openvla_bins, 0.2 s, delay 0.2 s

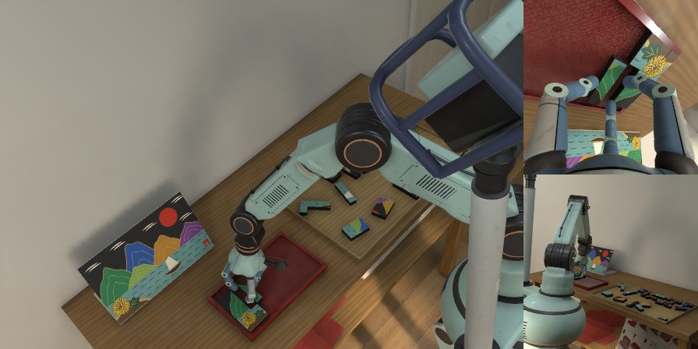R -41 295 1358, -5 80 60, -71 39 -58, 42, tips 0 -29 147, 25 14 146, -25 15 147. Base. Camera 1221, -13 -68 -73

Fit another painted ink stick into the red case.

124 132 125 128 128 128 76 128 128 128 128 128 128 128 128 128 128 128 128
